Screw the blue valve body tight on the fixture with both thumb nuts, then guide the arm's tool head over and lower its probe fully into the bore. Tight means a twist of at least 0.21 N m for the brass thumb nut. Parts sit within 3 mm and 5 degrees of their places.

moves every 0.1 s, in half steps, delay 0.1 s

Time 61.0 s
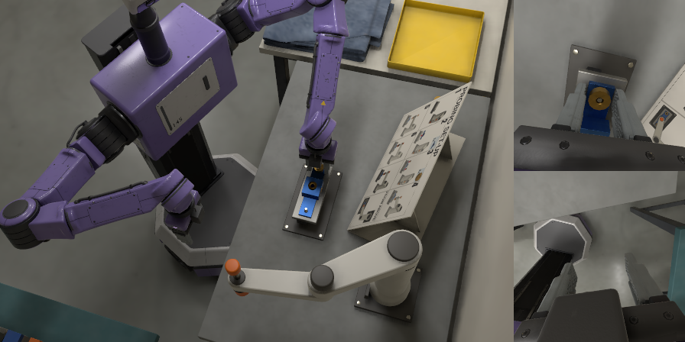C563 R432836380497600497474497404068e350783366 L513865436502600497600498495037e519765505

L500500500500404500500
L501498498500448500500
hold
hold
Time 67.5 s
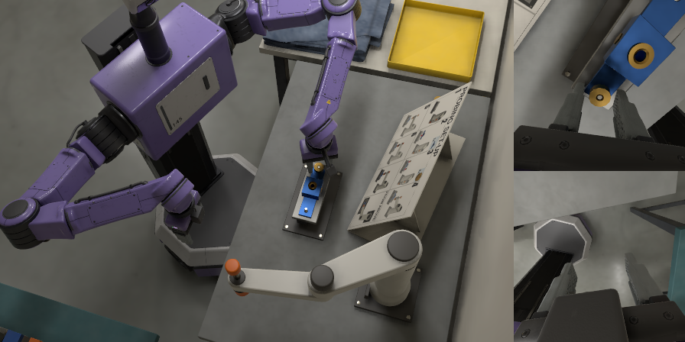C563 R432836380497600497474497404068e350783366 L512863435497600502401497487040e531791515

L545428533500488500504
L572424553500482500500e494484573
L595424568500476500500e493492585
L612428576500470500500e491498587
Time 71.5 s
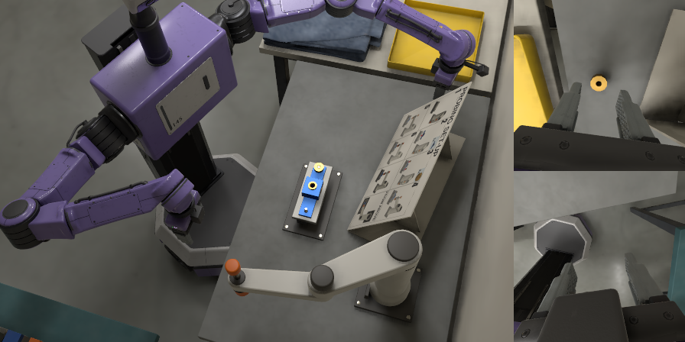C563 R432836380497600497474497404068e350783366 L607874497497600500448498415048e532802532

L498534499
L498520499
hold
hold
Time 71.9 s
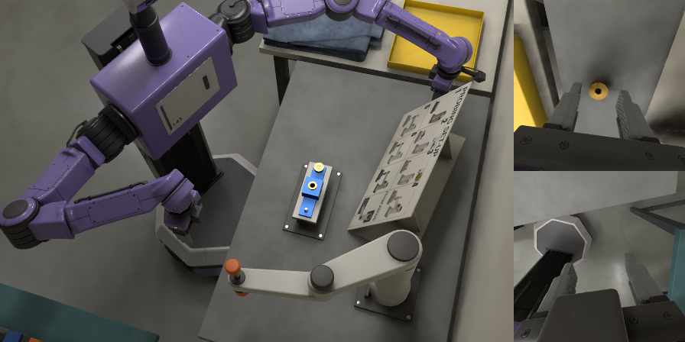C563 R432836380497600497474497404068e350783366 L606879497497600500448498415048e532804531

hold
L499508502500486500500
L499520502500474500500
L499530504500472500500
L499532502500480500500
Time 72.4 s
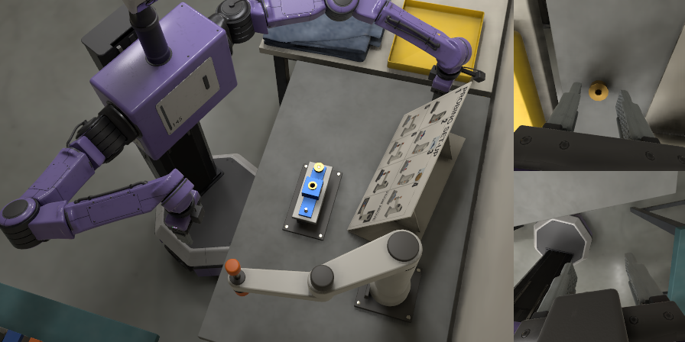C563 R432836380497600497474497404068e350783366 L606881498497600499453498412048e532805531

L499524502
hold
L500504500
hold
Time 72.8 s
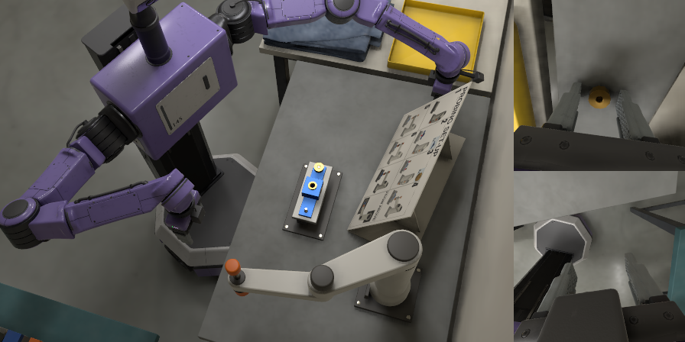C563 R432836380497600497474497404068e350783366 L607885498497600499461498408048e532807530

L498500499500500500460
L500500500500500500460
L500500500500500500460
hold
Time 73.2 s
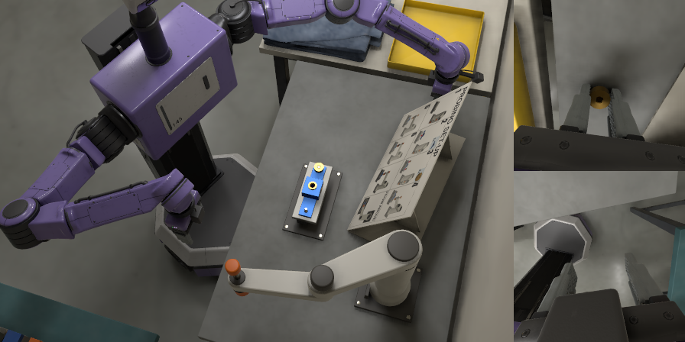C563 R432836380497600497474497404068e350783366 L606885498497600499461498408026e532807530

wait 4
L500454500e499484518
L498406499e496468530
L501362498
L498344499
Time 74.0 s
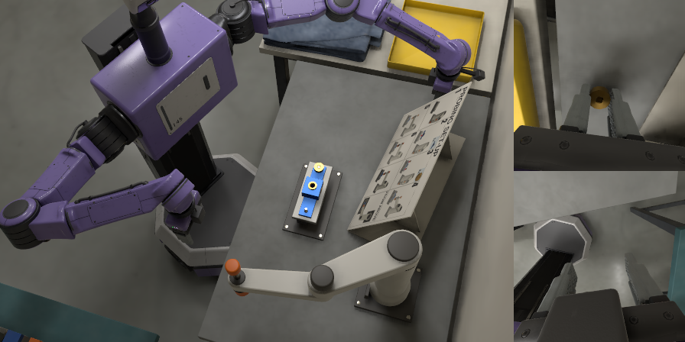C563 R433836380497600497474497404068e350783366 L607877498497600499461498408026e532803534

L498336501
L498334501
L496338501499498502500
L491348493499492502500
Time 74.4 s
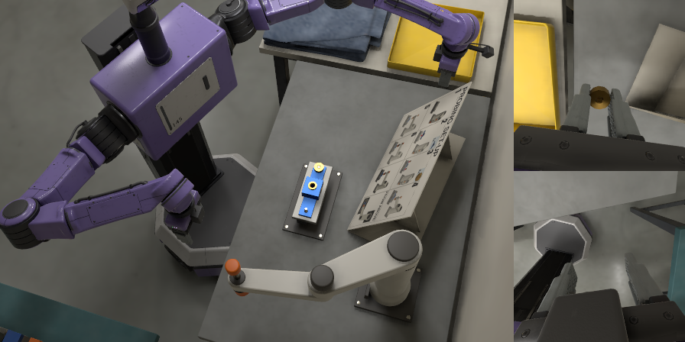C563 R432836380497600497474497404068e350783366 L606850498497600498461498408026e530793536

L476372475502472501500
L458398451502450501500
L435432428502424501500e490464508
L418458413499406502500
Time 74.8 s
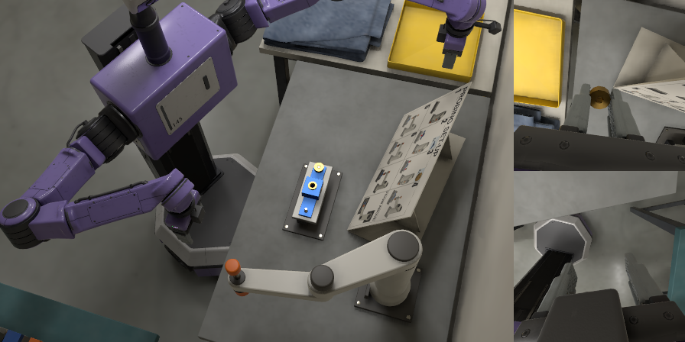C563 R432836380497600497474497404068e350783366 L603831494498600498473498404026e529786535

L409482409499394502500
L406496412499386502500
L407506414499382502500
L411510417499380502500e489468493
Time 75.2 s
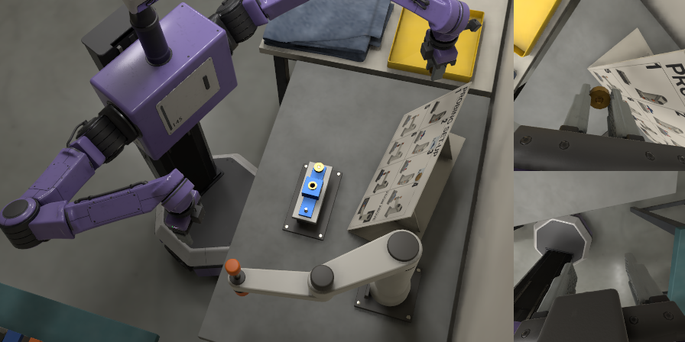C563 R432836380497600497474497404068e350783366 L590826480499600497530497405026e527781537

L412514420499378502500
L411518424499378502500
L411520426499376502500
L412522428499376502500e484456469
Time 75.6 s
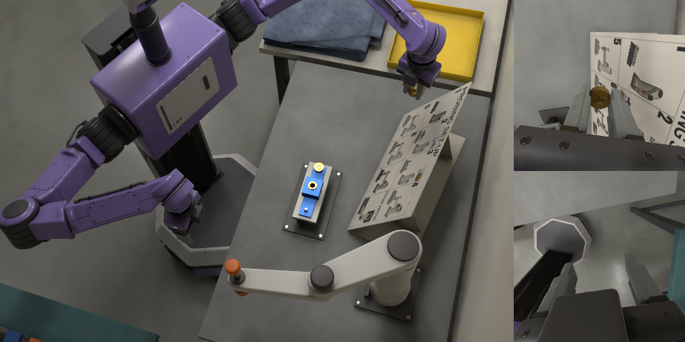C563 R432836380497600497474497404068e350783366 L574828466501600497589497454026e524773534

L416522427500376500500e482454460
L421524426500376500500e478454450
L423524427500376500500e475450441
L422526429498374499500e469448438
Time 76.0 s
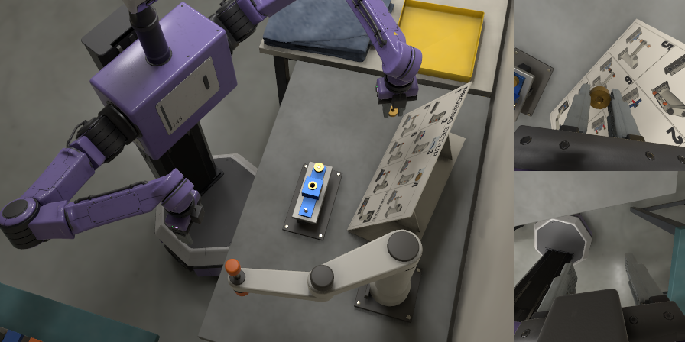C563 R432836380497600497474497404068e350783366 L561832456503600499599497515026e522767529

L422526431498374501500e465448432
L419530432498376501500e460452427
L419530432498376499500e454454419
L418530430500376500500e447458413
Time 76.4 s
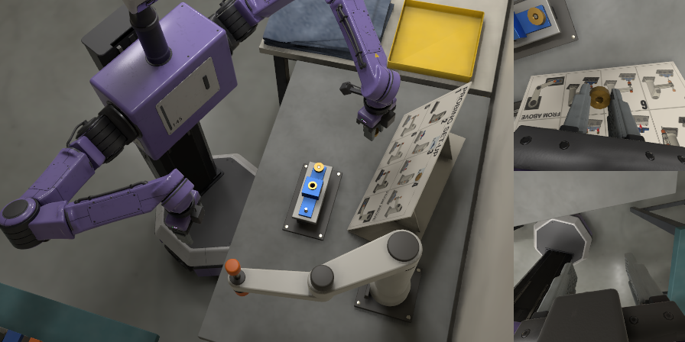C563 R432836380497600497474497404068e350783366 L548836444503600500563498577026e516758517

L418530428500376500500e440464409
L418530428500378500500e435470405
L414534427498380499500e429478406
L412534426498380499500e425484405
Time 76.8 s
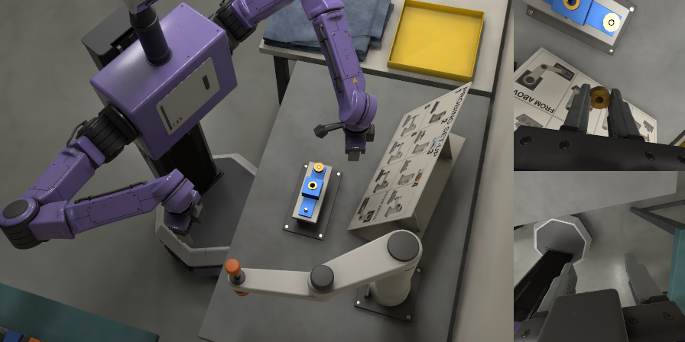C563 R432836380497600497474497404068e350783366 L533842432502600503497497600026e507752502

L411538426498382499500e420494405
L411540424498384499500e420504405
L412544422498392499500
L415544423498404501500
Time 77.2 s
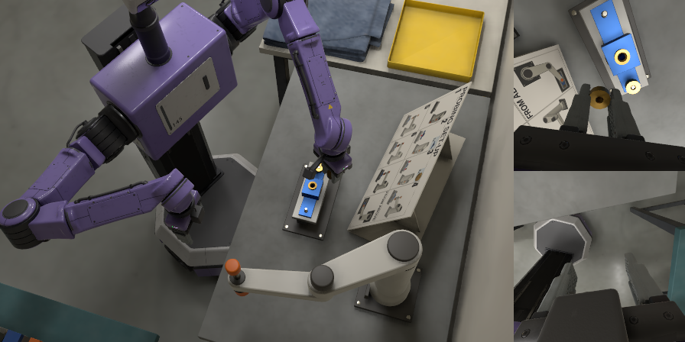C563 R432836380497600497474497404068e350783366 L516849418500600504428498569026e490751482

L425544432498420501500
L439542444498438501500e460532443
L457538461500456500500e482528462
L474530474500470500500e496524476
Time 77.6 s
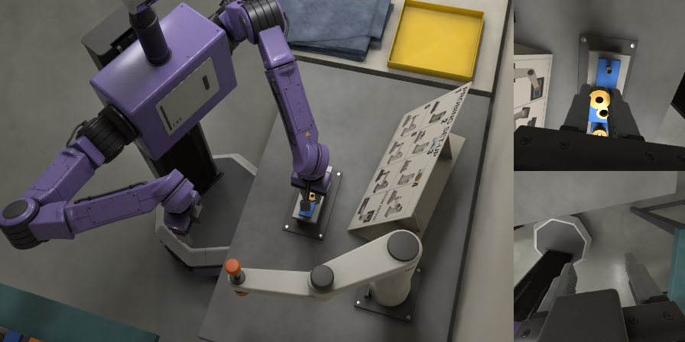C563 R432836380497600497474497404068e350783366 L505855407499600503406498533026e482755473

L487520486e502514486
hold
hold
hold
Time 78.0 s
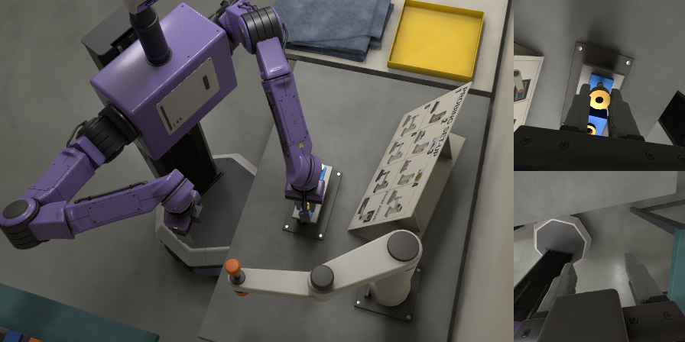C563 R432836380497600497474497404068e350783366 L502860404498600503402498521026e482758469

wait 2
L500500500
L499500502
L499502502
L499504502
L500506500
L500510500
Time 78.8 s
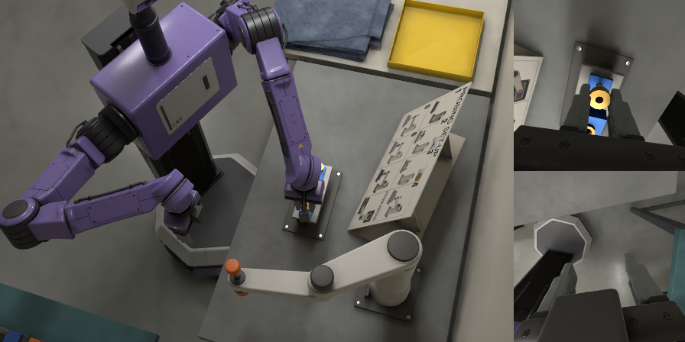C563 R432836380497600497474497404068e350783366 L502860404498600503402498521026e482758469

L500512500
L500512500
L498512499
L500512500
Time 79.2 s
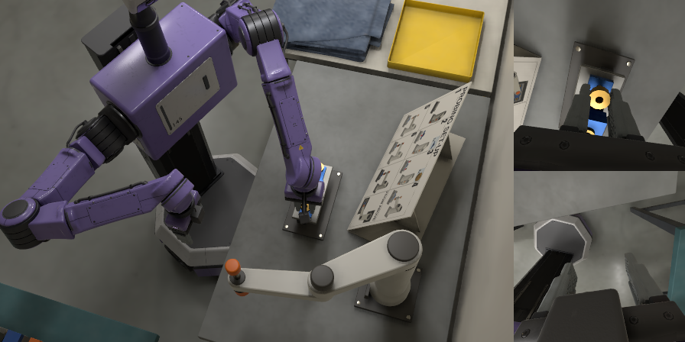C563 R432836380497600497474497404068e350783366 L502862404498600503402498521026e482759469

L499514502
L500514500
L500514500
L498512499e513508499
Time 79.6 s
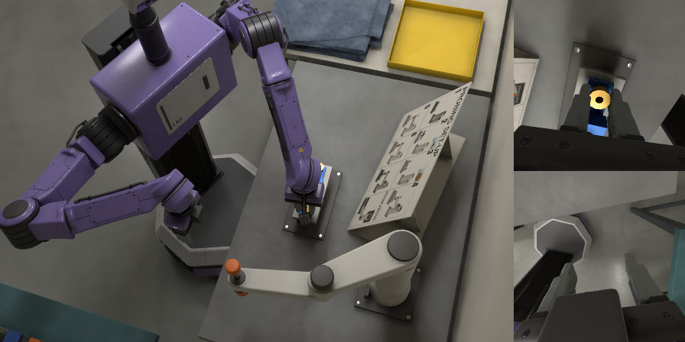C563 R432836380497600497474497404068e350783366 L502864404499600503402498521026e482760468

L498512499
hold
L500500500
hold
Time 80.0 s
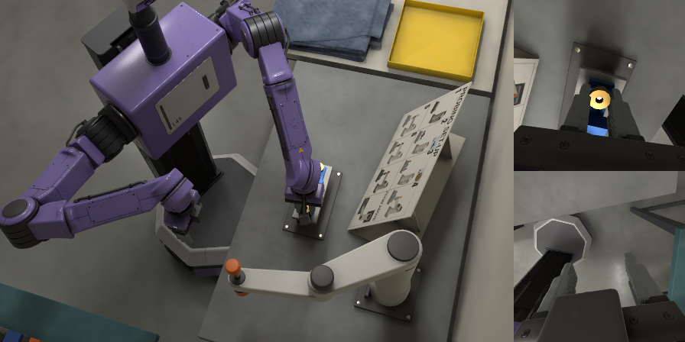C563 R432836380497600497474497404068e350783366 L502864404499600503402498521026e483760468

hold
hold
hold
hold
L500500500500548500500
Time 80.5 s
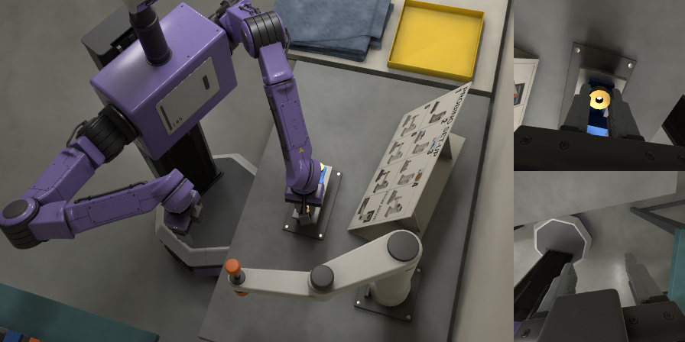C563 R432836380497600497474497404068e350783366 L502864404499600503402498521026e483760468

L500500500499598502500
L500502500499638502500
L500502500499650502500
L500502500499652502500
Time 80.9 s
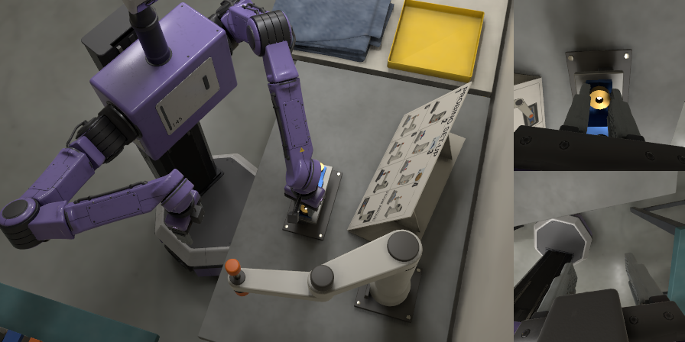C563 R432836380497600497474497404068e350783366 L502864404500600503420498560026e488761470

L500502500500652500500e563524521
L500502500500652500500
L500502500500652500500
L500502500502652501500e561538521
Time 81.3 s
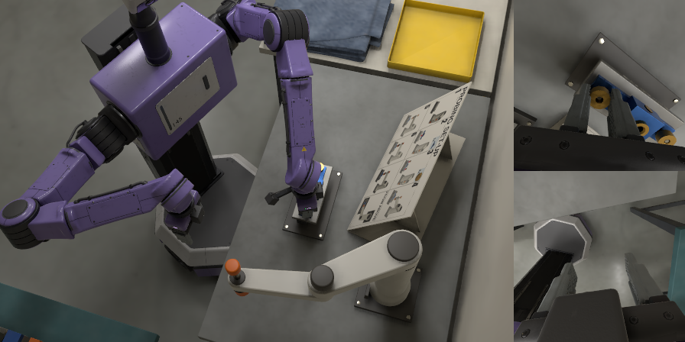C563 R432836380497600497474497404068e350783366 L502864405503600502507498600026e500765474

L500500500502652501500
L500500500502652501500
L500500500502652501500e549546520
L500500500502654501500
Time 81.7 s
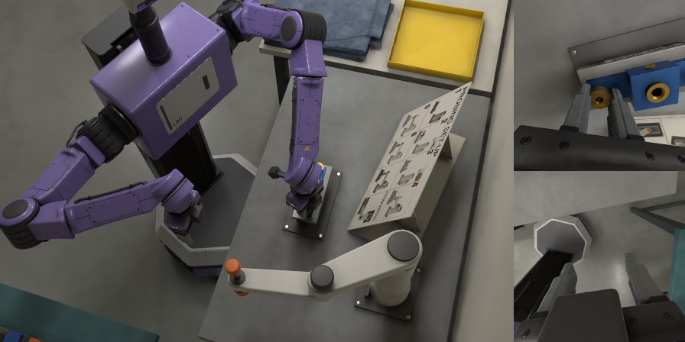C563 R432836380497600497474497404068e350783366 L503864405504600499575498566026e507770477

L499502502500654500500
L499502502500654500500e539548517
L499502502500652500500
L499502502500652500500e534552513
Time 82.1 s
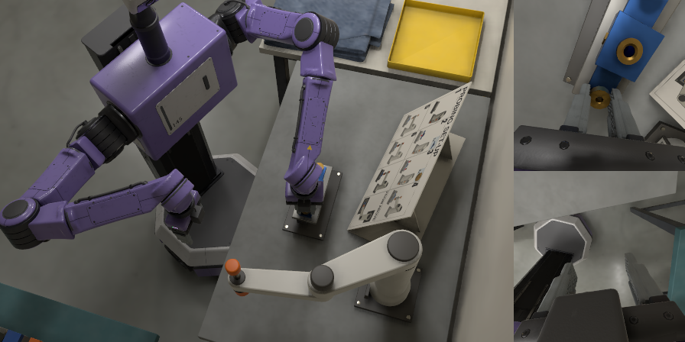C563 R432836380497600497474497404068e350783366 L503864404502600497599497483026e514777480

L499502502500652500500
L499502502500652500500e526550511
L499502502500652500500
L499502502500654500500e520552510
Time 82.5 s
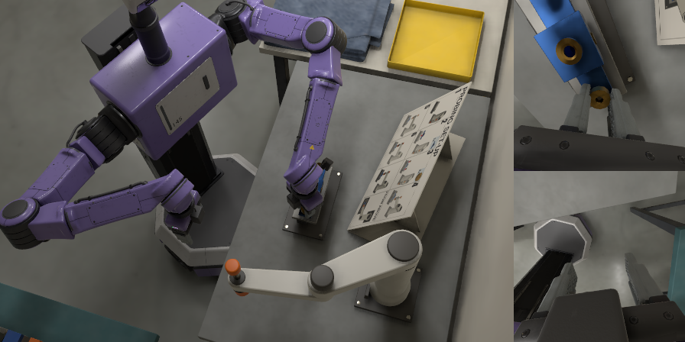C563 R432836380497600497474497404068e350783366 L503865403499600497549497413026e519785482

L499502502500654500500
L499502502500654500500e514548508
L499502502500652500500
L499502502500652500500e511548507
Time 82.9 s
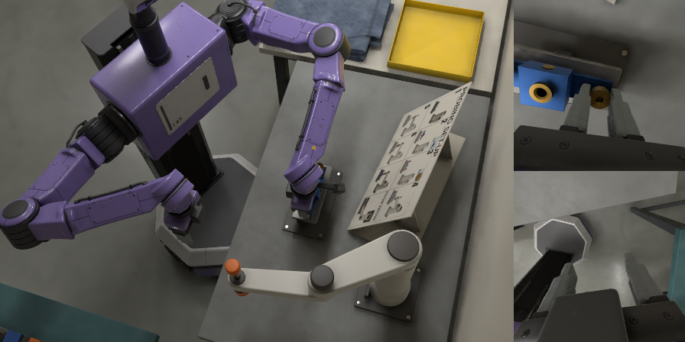C563 R432836380497600497474497404068e350783366 L502865403497600499453497412026e522795484

L499502502500652500500
L499502502500654500500e506548502
L499502502500646500500
L499502502500604500500
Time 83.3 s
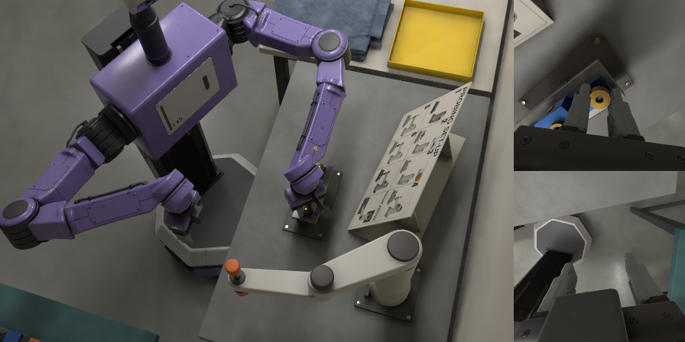C563 R432836380497600497474497404068e350782366 L502865403497600502402498480026e524802485

L499502502500548500515
L499502502500472500511e500498500
L499502502500410500500
L500500500500370500500
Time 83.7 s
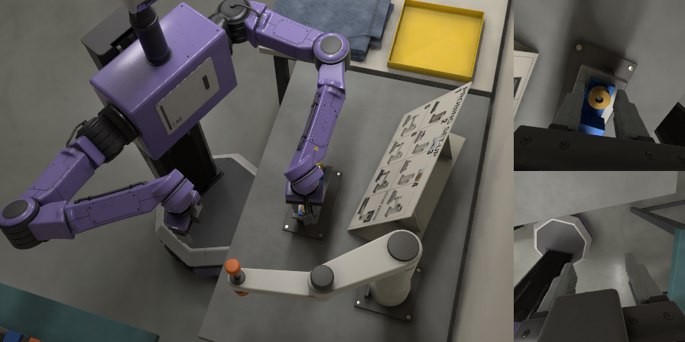C563 R432836380497600497474497404068e350783366 L502865404498600503400498508037e524803485

L498498499500354500500e495460496
L498498499500350500500
L500500500500350500500e491462493
L500500500500350500500
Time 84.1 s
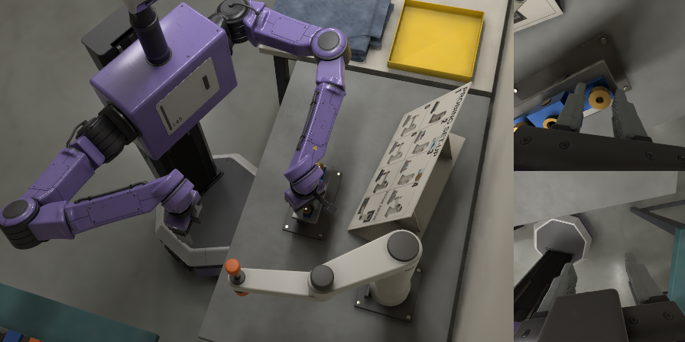C563 R432836380497600497474497404068e350783366 L502865403497600500424498435037e523797484

L500500500500350500500e488458492
L500498500500350500500
L500498500500350500500e484458491
L500498500500350500500
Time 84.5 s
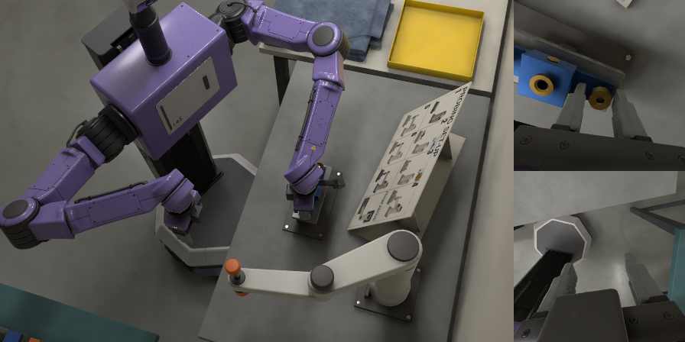C563 R432836380497600497474497404068e350783366 L503865403498600498501498400037e521790483

L500500500500350500500e478458488
L500498500500350500500
L500498500500350500500
L502498501500350500500e471456486
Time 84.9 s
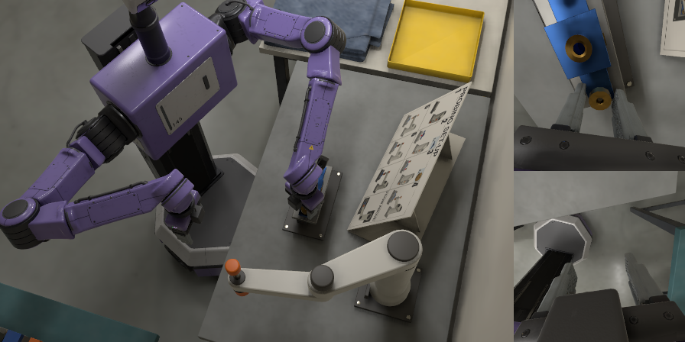C563 R432836380497600497474497404068e350783366 L503865404500600497577497436037e517782481

L502500501500350500500
L500500500500350500500
L500500500500350500500e459458483
L500498500500350500500
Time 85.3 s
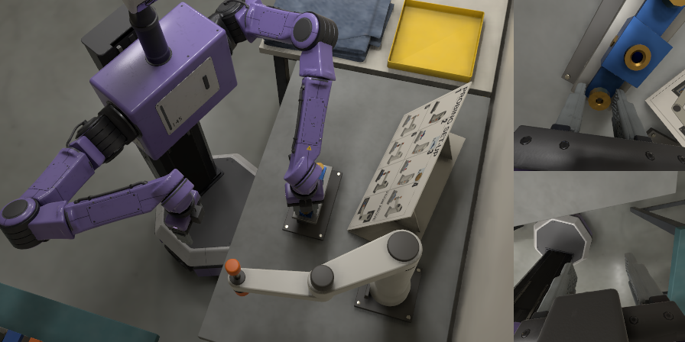C563 R432836380497600497474497404068e350782366 L503865405503600498596497529037e510772478

L500498500500350500500
L500498500500352500500e453464481
L500498500500352500500
L500500500500350500500
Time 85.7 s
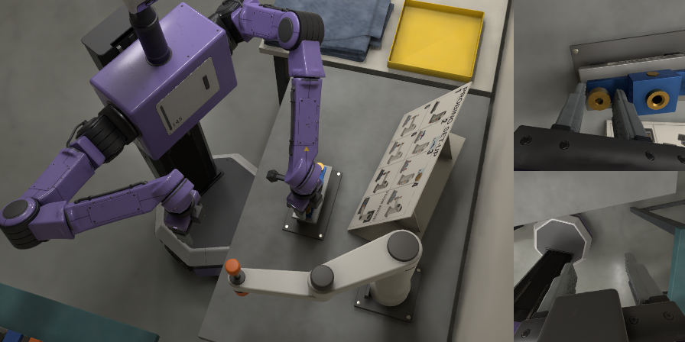C563 R432836380497600497474497404068e350782366 L502865405503600502539497592037e502766475

L502500501498358499500e449472482
L502500501498398499500
hold
L499500502500482500500
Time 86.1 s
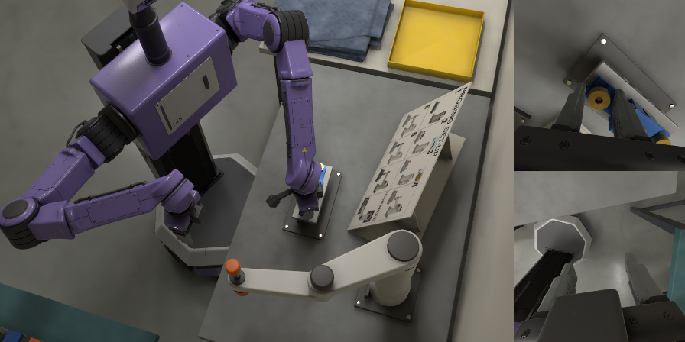C563 R432836380497600497474497404068e350782366 L502865405502600503471498596037e495763472

hold
hold
hold
L500500500500550500475
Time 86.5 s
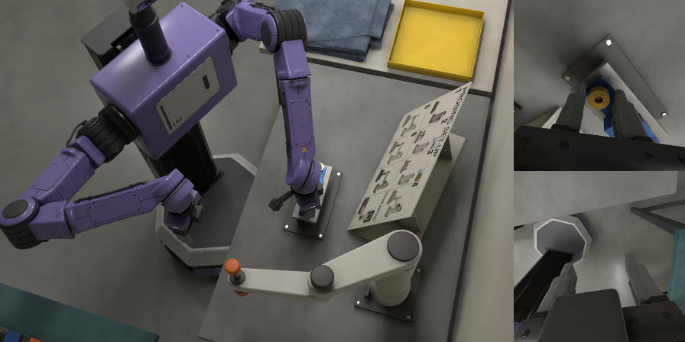C563 R432836380497600497474497404068e350782366 L502865405501600503463498593037e495762472

L500500500500598500500
L499500502500638500500e554528521
L499500502500648500500
L499500502502652501500
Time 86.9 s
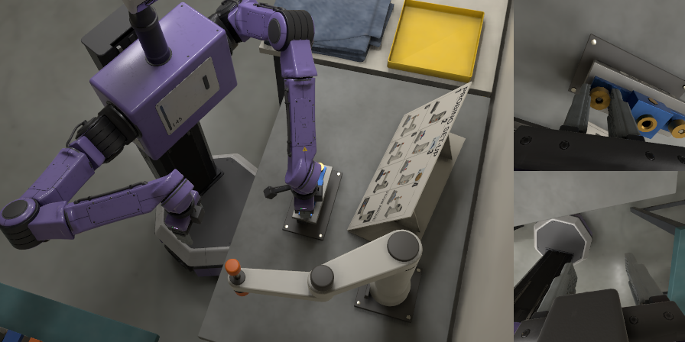C563 R432836380497600497474497404068e350782366 L502865405503600502517498599026e499764474

L499500502502652501500e554542521
L499500502500652500500
L499500502500652500500
L499500502500652500500e545548519
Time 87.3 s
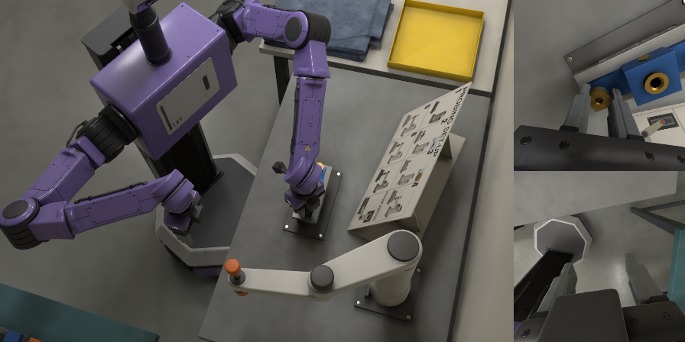C563 R432836380497600497474497404068e350783366 L503865405503600499587498550026e508771478

L500500500502652501500
L500500500500652500500
L500500500500650500500e532550513
L500500500500650500500
